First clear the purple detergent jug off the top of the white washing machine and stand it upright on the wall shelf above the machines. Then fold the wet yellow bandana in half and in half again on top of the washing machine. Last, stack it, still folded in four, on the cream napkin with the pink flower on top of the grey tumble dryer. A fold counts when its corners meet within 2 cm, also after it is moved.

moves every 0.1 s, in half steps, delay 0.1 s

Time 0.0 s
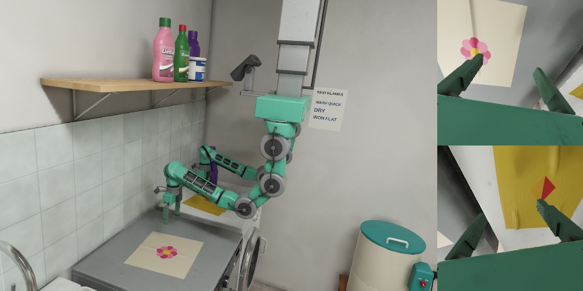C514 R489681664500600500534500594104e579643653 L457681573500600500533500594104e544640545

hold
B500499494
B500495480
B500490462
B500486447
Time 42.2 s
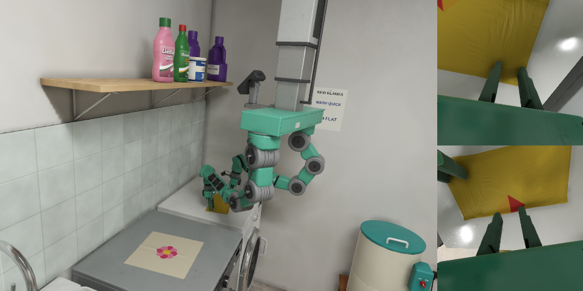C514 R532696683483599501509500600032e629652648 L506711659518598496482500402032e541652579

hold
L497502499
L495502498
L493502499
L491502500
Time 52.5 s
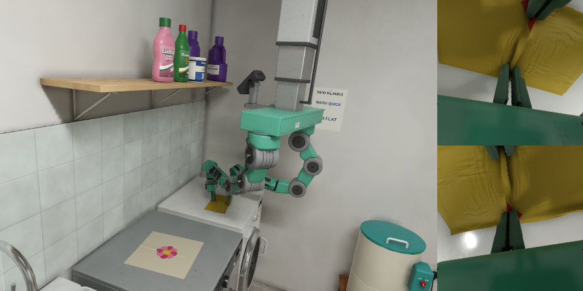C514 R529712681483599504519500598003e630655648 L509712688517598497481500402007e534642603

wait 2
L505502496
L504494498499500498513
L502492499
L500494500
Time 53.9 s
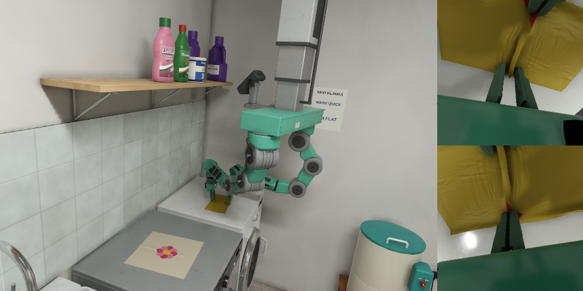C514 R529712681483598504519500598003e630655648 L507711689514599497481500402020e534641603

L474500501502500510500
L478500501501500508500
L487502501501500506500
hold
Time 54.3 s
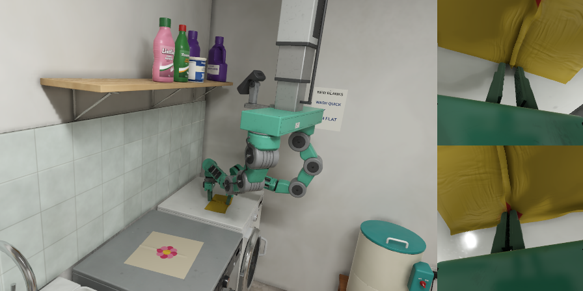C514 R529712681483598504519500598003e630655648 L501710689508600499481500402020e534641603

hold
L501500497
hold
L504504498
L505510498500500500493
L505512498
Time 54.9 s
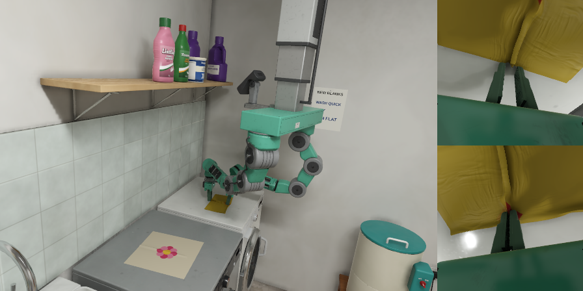C514 R529712681483599504519500598003e630655648 L501711689507600499481500402020e534641603

L503510497500500500488
L502506499
L501508497499500498490
L501508497499500498493
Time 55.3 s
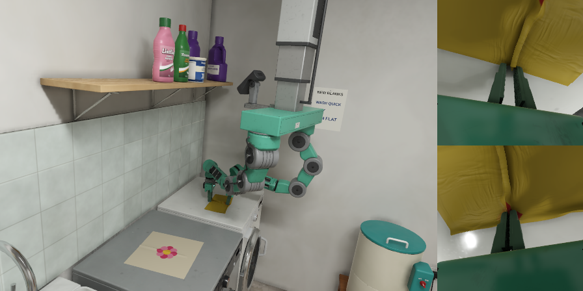C514 R529712681483599504519500598003e630655648 L502712689507600499481500402013e534642603

hold
hold
hold
hold
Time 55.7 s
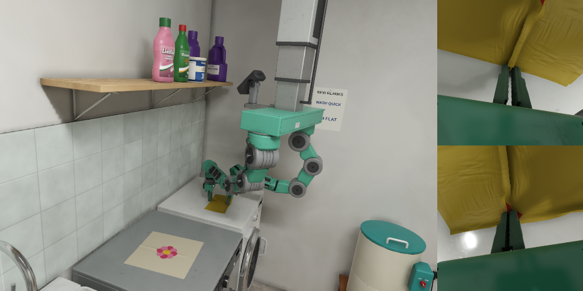C514 R529712681483599504519500598003e630655648 L502713689508600499481500402008e534641603

hold
L501504497498500501495
hold
hold
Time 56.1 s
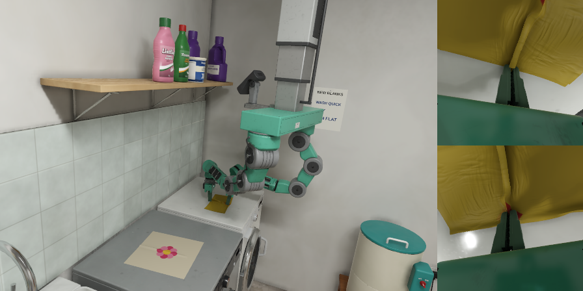C514 R529712681483599504519500598003e630655648 L502713689507600498481500402002e534641603

hold
hold
R502496486498512501500 L500492485500512500500
R501480473498522501500 L498478472500520500500
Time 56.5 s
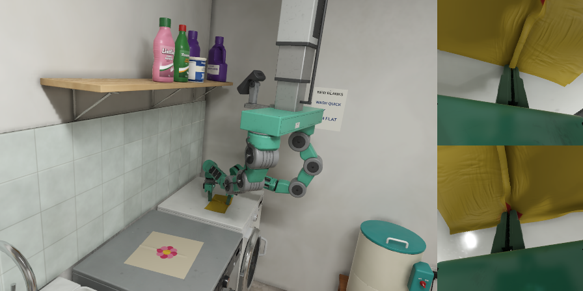C514 R529712681483599504519500598003e630655648 L502713689507600498481500402002e534641603

R500460461500516500500 L497462460500516500500
R495446456 L495448454500504500500
R495438450500498500500 L494438448
R494436443499496498500 L493434442500498500500
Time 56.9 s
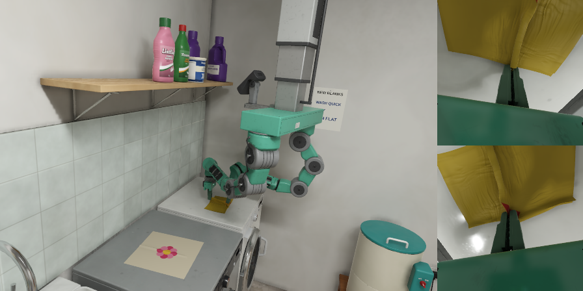C514 R529705674483598505529500596003e631654649 L501706682507600498472500404002e536645597

R495432441499496498500 L492432438500496500500
R493432442 L492432438
R493432442500496500500 L494430439497496499500
R494432443e483480506 L494432439e503494483
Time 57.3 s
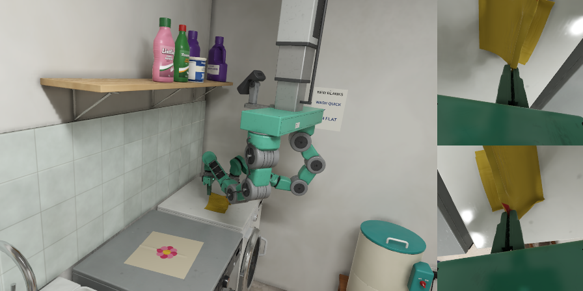C514 R528691662484599505527500596003e630652650 L500692669506600499474501404002e538646587

R494430443500496500500 L492430440497496499500
R496440453 L495438450
R505478496497498499500 L504476494
R514520546 L513518544
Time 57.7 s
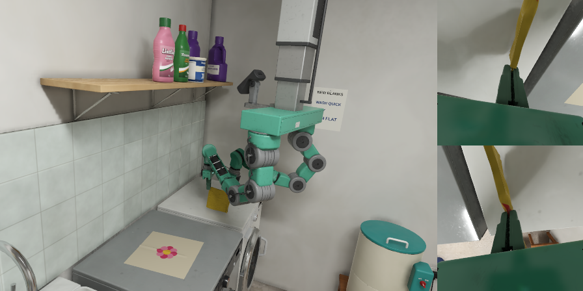C514 R527678651483598505524500597003e626649651 L499679659507600499476500403002e539644581

R519546577 L519544575
R519552577 L518552578
R518558569 L516558570
R516562565 L515560568503498501500
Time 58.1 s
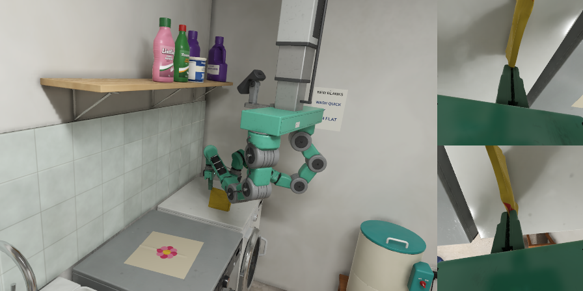C514 R530682661484599503524501597003e630650650 L501683667507600497476499403002e538646589

R515562568 L515562568
R515562568 L515562568
R514562566 L515562568
R515560563 L514560564
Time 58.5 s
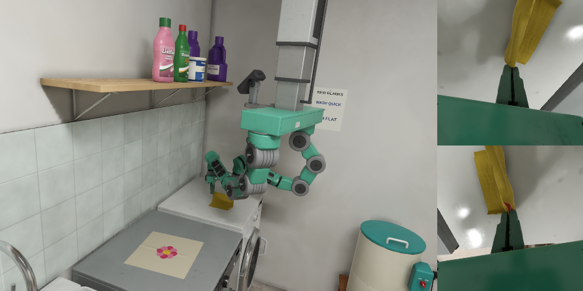C514 R534697676484599503524501597003e633653648 L505697683507600497477499403002e537645598

R514552555 L512554556
R510544546 L511544548
R509534533 L508534536
R504522524503500501515 L505524526503500501516
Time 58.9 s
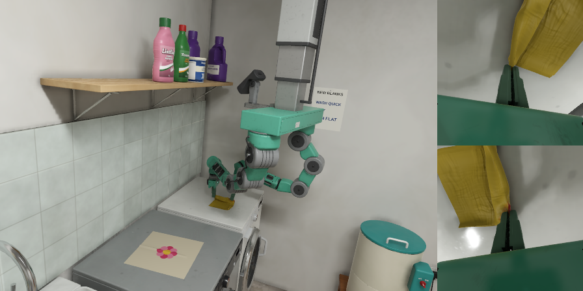C514 R536708688484599503524501597003e632654646 L508708695507600498477499403002e535640607

R504508514 L502510514
L500500504500500500500
R503496501 L498496501
hold
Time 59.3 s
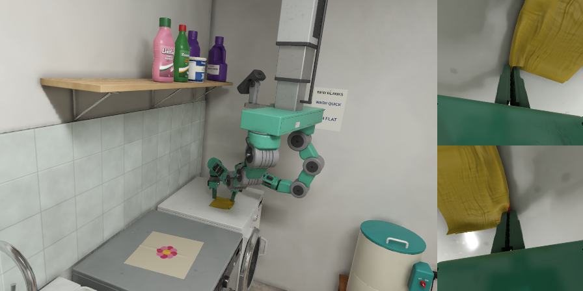C514 R537711691483598504524500597003e632655646 L509711698507600498477500403004e535637610

hold
R499500498 Le501488497
hold
hold
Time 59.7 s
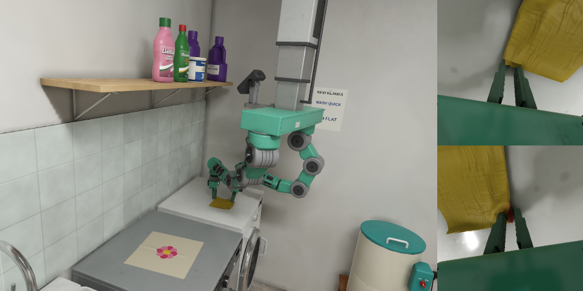C514 R538710691483599504524500597018e632655646 L509711698507600498477500403018e535637611

hold
hold
R500496500 L500496500
R500492500 L500490500
R500486500 L500484500
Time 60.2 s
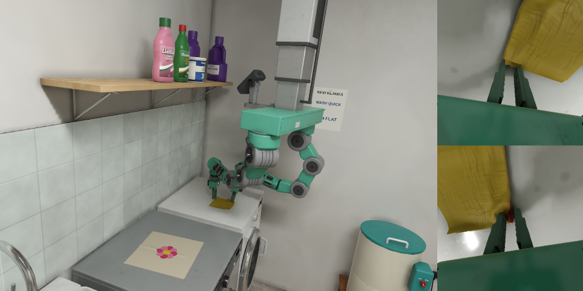C514 R537710691483599504524500597018e632655646 L509711698507600498477500403018e535636610

R500478500 L500478500
R500466500 L500466500
R500458500 L500458500
R498470501 L500470500
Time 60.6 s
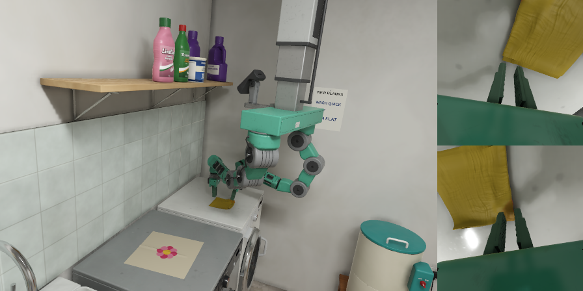C514 R537705691483598504524500597018e632654646 L509706698507600498477500403018e535636610

hold
hold
hold
R503506501494502501510 L511506500493504499514
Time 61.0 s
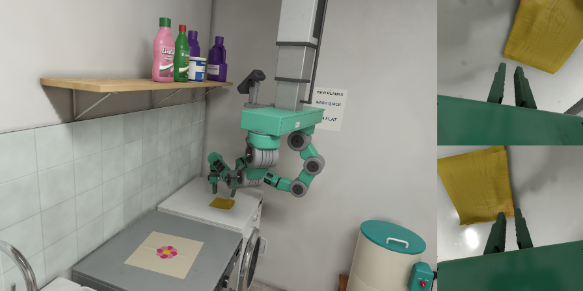C514 R537702691483598504524500597018e631654646 L509702698507600498477500403018e535636610

R504514500488506503511 L524512500485506496516
R507520501483510506500e501504497 L536518501480508494500e499448547
R507522501481510506500e499496494 L539520500479510492500e502462530
R506528499485508505500 L532524499483508492500e500448548
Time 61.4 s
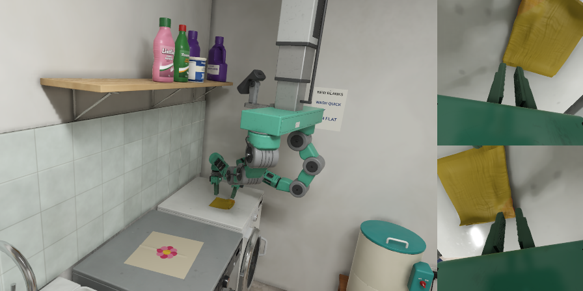C514 R538704691481598498527508596025e631654646 L513704698509599489473492404018e535630615

R505532498490506502494 L519530498489504496509e497448543
R500526500 L507522501496502500500e496460526
R498518501500500500489 L501520497e498490510
R500512496 L500512496e499504503
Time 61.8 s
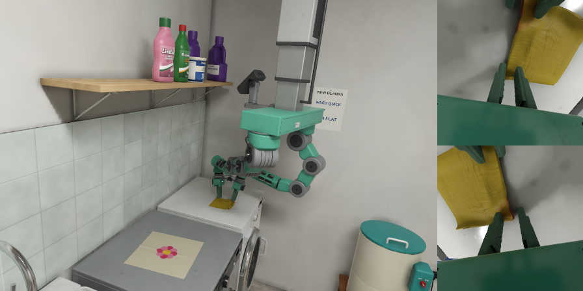C514 R539710691479597491531516594029e631654645 L517710698511597480469484406019e535621623

R499506494500500500483 L498508495500500500487e499512494
R499506492 L496508491e500518489
R497504493500500500493 L497508488500500500486e500518491
R497504493 L498506490
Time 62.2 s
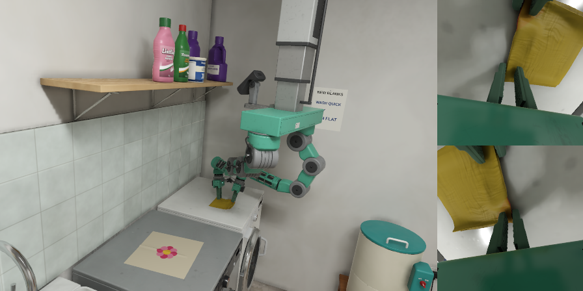C514 R539712690479597491531516594012e631654645 L517711697511597480469484406014e535623622

R497504493 L498506490
R499506492500500500495 L499508487
R498506490 L498508486
R500506489 L498510486
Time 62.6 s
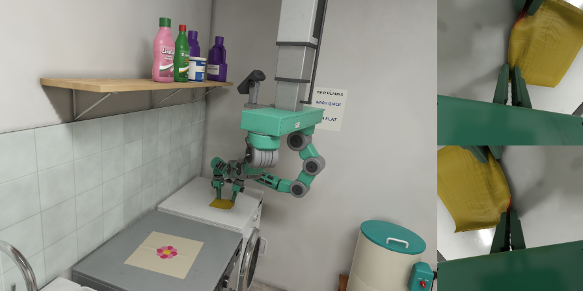C514 R538712689479597491531515594005e632654645 L517712696511597480469485406008e535626620

R500506489 L498512486
L499510487
R501504493 L499508487
L500506489
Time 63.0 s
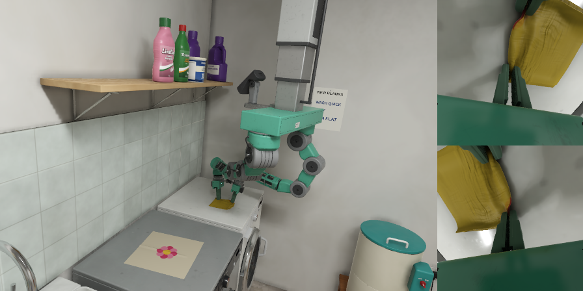C514 R537712688479597491531515594003e632654645 L516712695511597481469485406008e535627619

R502500495 L500504491
R503492497505500498500 L502496495505500498500
R502482499513500494500 L501486497513500494500
R500474500519500494500 L501478497519500494500
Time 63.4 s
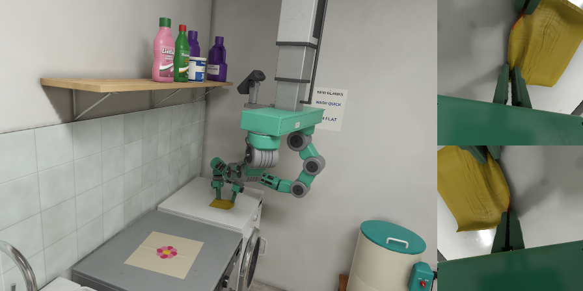C514 R538711688479598493531514594003e632654645 L516711694512598482468486406008e536629617

R499470503522500495500 L499472503521500493500
R502480504515500495500 L501480502513500494500
R501492502 L501492502505500498500
L501498502
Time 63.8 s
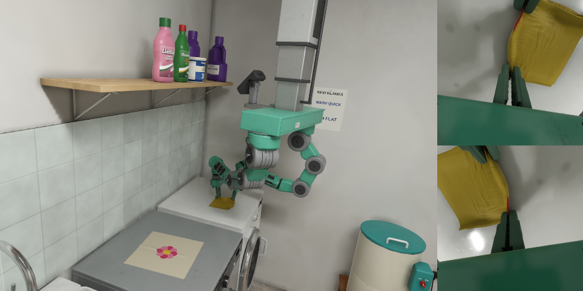C514 R538707688483598504531501595003e634653645 L516707694516598493468499405008e536637609

hold
hold
hold
L501502508
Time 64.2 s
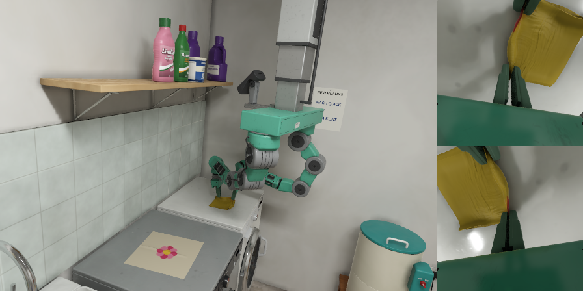C514 R538706688484599505532500595003e634653646 L517706694516598494468500405008e536637608

L504504514500500500525
L503502512
hold
hold
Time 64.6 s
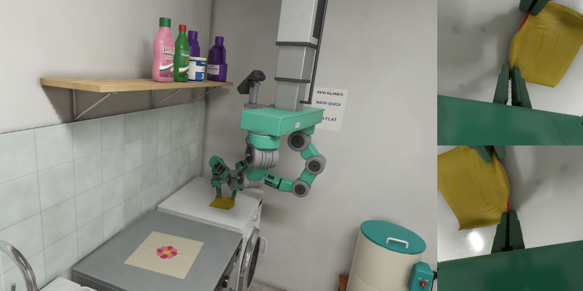C514 R538706688484599505532500595003e634653646 L517707696516598494468500405008e536636610

hold
L501500502
hold
hold
